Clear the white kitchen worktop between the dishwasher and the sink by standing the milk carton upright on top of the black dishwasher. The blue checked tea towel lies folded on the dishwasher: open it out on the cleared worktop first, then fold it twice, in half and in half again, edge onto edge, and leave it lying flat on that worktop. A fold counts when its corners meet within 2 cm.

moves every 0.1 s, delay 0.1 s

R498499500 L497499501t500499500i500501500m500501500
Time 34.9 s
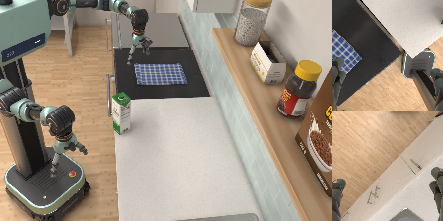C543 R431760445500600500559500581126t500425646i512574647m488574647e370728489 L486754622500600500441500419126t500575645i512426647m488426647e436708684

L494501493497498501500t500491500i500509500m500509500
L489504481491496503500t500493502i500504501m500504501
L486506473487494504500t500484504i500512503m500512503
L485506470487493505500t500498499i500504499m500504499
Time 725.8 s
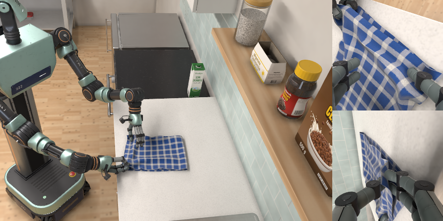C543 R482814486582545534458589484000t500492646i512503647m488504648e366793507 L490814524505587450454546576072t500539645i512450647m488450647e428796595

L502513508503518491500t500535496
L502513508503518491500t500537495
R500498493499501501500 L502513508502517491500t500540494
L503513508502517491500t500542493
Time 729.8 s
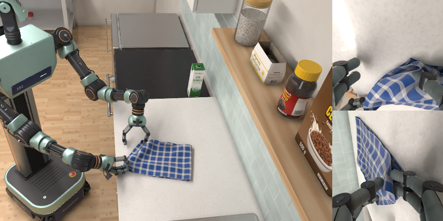C543 R483813484580550532453587482012t500484645i512514646m488514646e368791506 L491817526498590456600506507080t500547645i512450647m488450647e431794595

Rt500499500i500501500 Lt500502500
Lt500502500
R497499500 Lt500503500
R494499499i500501500m500501500 Lt500503500
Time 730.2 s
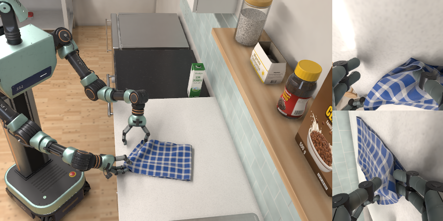C543 R483813485580550532453587482017t500482645i512516646m488516647e368791507 L490817526498590456600506507081t500548645i512450647m488450647e431794595

R490499498 Lt500504500
R488498498t500499500
R487499498 Lt500503500
R487499498i500501500m500501500 Lt500503500
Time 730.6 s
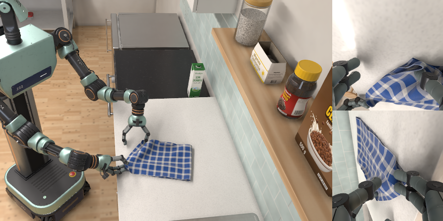C543 R479812484581550532453587482018t500482645i512517646m488517647e365794507 L490817526498590456600506506083t500550645i512450647m488450647e431794595

R486499498t500499500
R486498497t500498500i500501500m500502500
R484496497
R482493495501500498500i500501500
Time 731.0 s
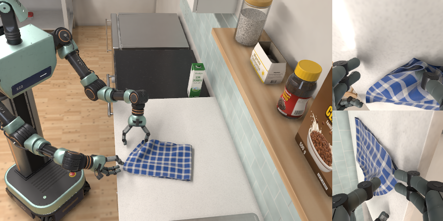C543 R473812482580550532453587482020t500481645i512518646m488518647e361797507 L490817526498590456600506506084t500551645i512450647m488450647e431794595

R479491494502500496500i500501500
R477488493502500496500t500499500i500502500m500501500
R477487493501499496500
R478488494502499496500i500501500
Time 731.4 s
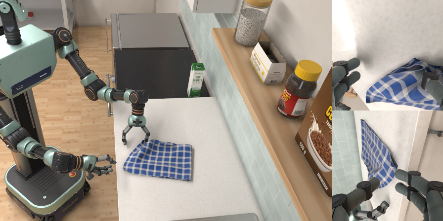C543 R464808480583545533458589484023t500479645i512519646m488519647e354802506 L490817525498590456600506506085t500552645i512450647m488450647e431794595

R483491495502500497500 Lt500501500
R489494497501500498500
R495497499
R498498500500500499500
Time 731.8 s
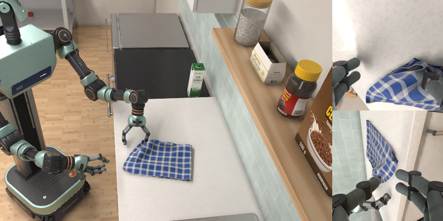C543 R458804478584542534461591485024t500479645i512520646m488520647e348805503 L490817525498590456600506506085t500552645i512450647m488450647e431794595

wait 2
R500499501
Lt500500501
Lt500500501
R500500500 Lt500500501
Lt500500499
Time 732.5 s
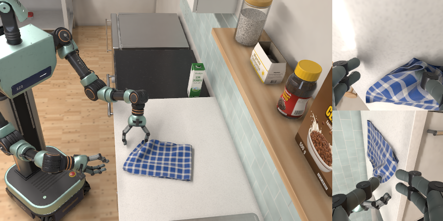C543 R458804478585541534462591485024t500479645i512520646m488520647e347805503 L490817526498590456600506507084t500551646i512450647m488450647e431794595

R500499500 Lt500500499
hold
hold
L499499501500501501500
R499499501 L499499501500501502500
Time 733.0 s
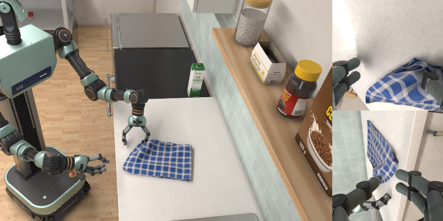C543 R458804478585541534462591485024t500479645i512520646m488520647e347805503 L490817525497590456600506506084t500551645i512450647m488450647e431794595

L500499500499500503500
L500499500499500504500
L499499501500500504500
L499500501500500503500
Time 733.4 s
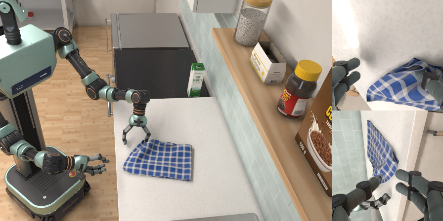C543 R458804478585541534462591485024t500479645i512520646m488520647e347805503 L490817525493589455599510506084t500551645i512450647m488450647e433792595

L498500501t500500501
L496500501500500502500
L494501501
L491501501
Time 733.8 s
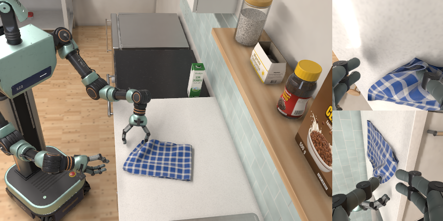C543 R458804478585541534462591485024t500479645i512520646m488520647e347805503 L490817526491589455599512506086t500553646i512450647m488450647e433792595

L489501501t500498500
L488501501t500497500
L488501501
L488501500t500497500
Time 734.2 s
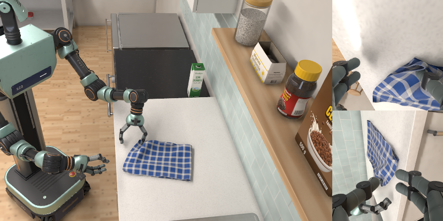C543 R458804478585541534462591485024t500479645i512520646m488520647e347805503 L486817526492589455599512506085t500552645i512450647m488450647e431794595

L488501500
L488501500
L488501499
L488501499
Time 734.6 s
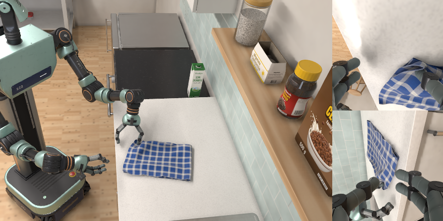C543 R458804478585541534462591485024t500479645i512520646m488520647e347805503 L481817526492589455599512506084t500551645i512450647m488450647e428797595

L488501499
L489501499
L491501499t500498501
L493501499
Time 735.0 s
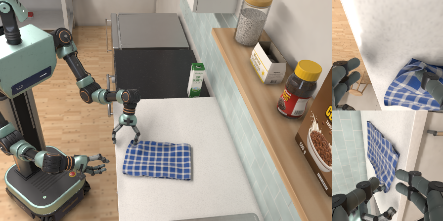C543 R458804478585541534462591485024t500479645i512520646m488520647e347805503 L477817525492589455599512506084t500551645i512450647m488450647e424799594

L494501500
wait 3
Lt500498500
L499501500
L499499500
L499496500
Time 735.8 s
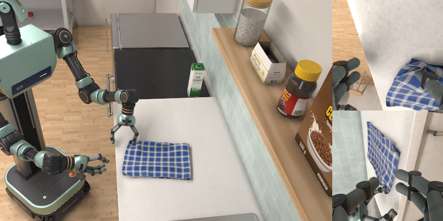C543 R458804478585541534462591485024t500479645i512520646m488520647e347805503 L476817525491589455599512506084t500551646i512450647m488450647e423799594

L499492500
L498487501
L498484503t500501500
L497482506
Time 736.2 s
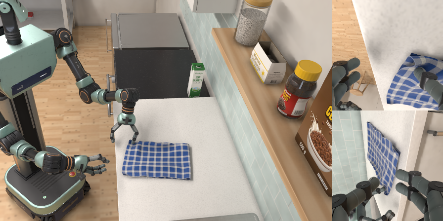C543 R458804478585541534462591485024t500479645i512520646m488520647e347805503 L475814525491589455599513506083t500550646i512450647m488450647e424798593

L496480509
L495480511
L496486509499500500500
L498493505
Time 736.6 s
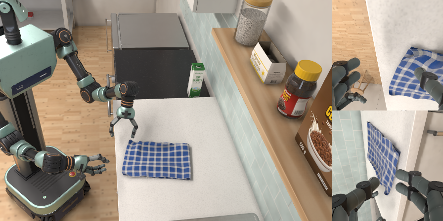C543 R458804478585541534462591485024t500479645i512520646m488520647e347805503 L474806528491589455599513506083t500550646i512450647m488450647e426797594

hold
hold
R503499501498499501500
R509499502495497501500
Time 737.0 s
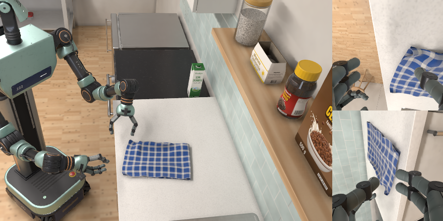C543 R458804478585541534462591485024t500479645i512520646m488520647e347805503 L474804529491589455599513506083t500550646i512450647m488450647e426798594

R517500503492496502500
R523501504490495503500
R526500505488494504500
R527500505487493504500
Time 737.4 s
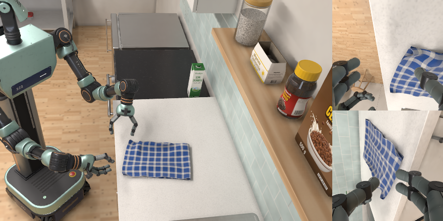C543 R465805478581547534460588473024t500479645i512520646m488520647e355800503 L474804529491589455599513506083t500550646i512450647m488450647e426798594

R527500505487493503500
R526501504488494503500
R521503503490496503500
R515505502493497502500
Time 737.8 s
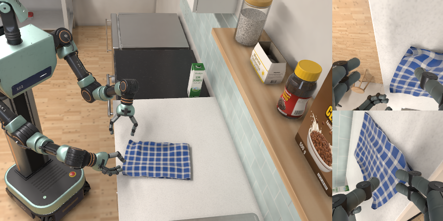C543 R478806480575558532459578453024t500479645i512520646m488520647e368789503 L474804529491589455599513506083t500550646i512450647m488450647e426798594

R509508501496498501500
R504509499
R501508498
R500505496
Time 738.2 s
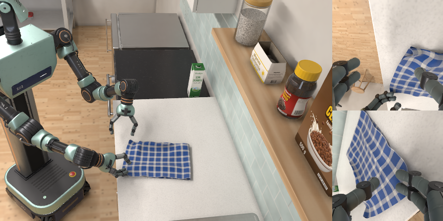C543 R483810480572562531459574446024t500479645i512520646m488520647e372784503 L474804529491589455599513506083t500550646i512450647m488450647e426798594

R499504496
R498502496
R497502497
R497501497
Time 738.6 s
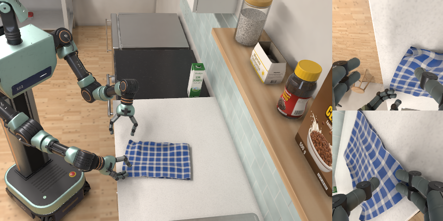C543 R483813478573562530459574447024t500479645i512520646m488520647e372783501 L474804529491589455599513506083t500550646i512450647m488450647e426798594

R497502498
R498501498
R498501499
R498501500
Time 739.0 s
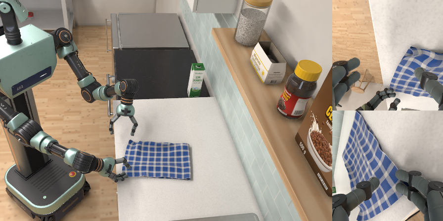C543 R483814477573562530459574446024t500479645i512520646m488520647e372783500 L474804529491589455599513506083t500550646i512450647m488450647e426798594

hold
R498500500
hold
hold
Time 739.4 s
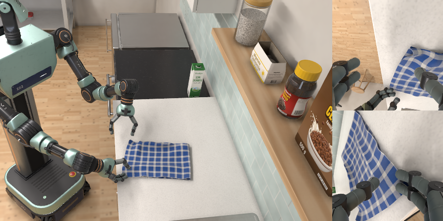C543 R482815477573562530459574447024t500479645i512520646m488520647e371783500 L474804529491589455599513506083t500550646i512450647m488450647e426798594

Rm500501500
hold
hold
hold
Rm500502500
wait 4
R498499501
hold
R498499501
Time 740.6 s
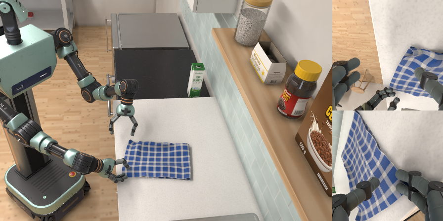C543 R482815477573562530459574446024t500479645i512520646m488520646e371784500 L474804529491589455599513506083t500550646i512450647m488450647e426798594

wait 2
R498497501
R498495501
R495493500501501500500
R491491499504502499500m500499500
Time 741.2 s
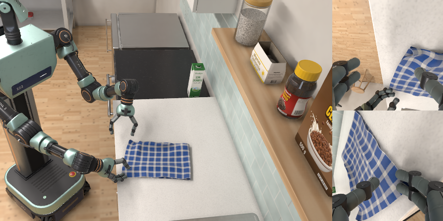C543 R482814477573562530459574446024t500479645i512520646m488521646e371784500 L474804529491589455599513506083t500550646i512450647m488450647e426798594

R485491499507504498500
R479493498510506497500
R475495498513507496500
R474497500513507495500
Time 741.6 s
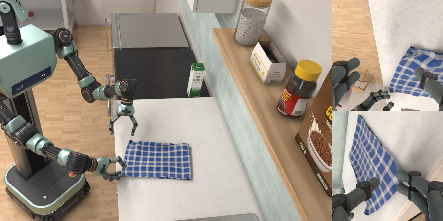C543 R476811476576557531458580457024t500479645i512520646m488520646e366790501 L474804529491589455599513506083t500550646i512450647m488450647e426798594

R475500502512506495500
R477501503511505495500
R482501502509504496500
R488501501506502497500
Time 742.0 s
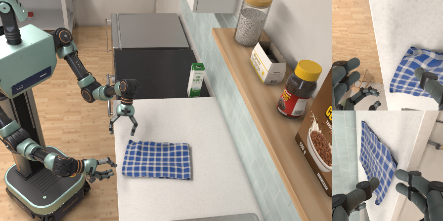C543 R466810477583545533461589476024t500479645i512520646m488520646e354801503 L474804529491589455599513506083t500550646i512450647m488450647e426798594

R494500501
hold
hold
hold
